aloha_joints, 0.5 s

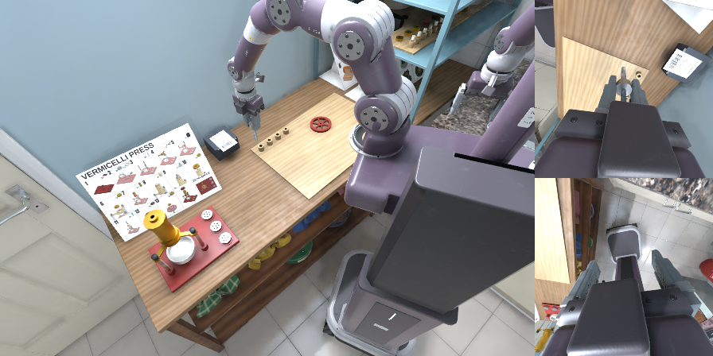R joints -24 22 21 112 0 25 24, 371 -49 310, 0 0 -100, 0 -100 0, 94. L joints 79 28 38 78 0 37 87, 144 606 278, -1 0 -100, 25 97 0, 27. Torso joints 901. Base. Camera -484 168 948, 51 34 -79, 42 -90 -12
[1.371, 0.486, 0.658, 1.356, -0.008, 0.641, 1.521, 0.29, -0.418, 0.380, 0.371, 1.950, 0.000, 0.442, 0.417, 1.00, 0.901, 0.000, 0.000, 0.000]

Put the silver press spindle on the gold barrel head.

[1.386, 0.492, 0.655, 1.350, 0.001, 0.646, 1.499, 0.16, -0.431, 0.362, 0.374, 1.968, -0.008, 0.435, 0.438, 1.00, 0.901, -0.021, 0.012, 0.000]
